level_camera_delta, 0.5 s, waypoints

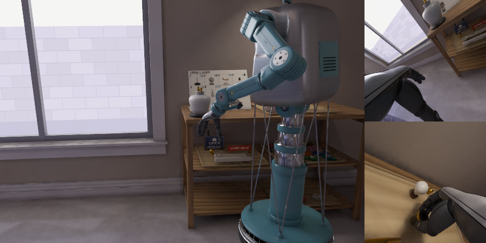R 727 308 2006, 0 100 0, 52 0 86, 21, tips 15 27 124, 24 63 125, 6 64 125. L 122 349 1238, 0 100 0, 64 0 -77, 96, tips 15 12 123, 21 -106 124, 4 -106 125. Base. Camera 1097, 0 22 98, 100 2 0

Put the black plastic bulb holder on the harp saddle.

R499313500500500500485t501515496i498491497m500493498 L500500500 B500500500
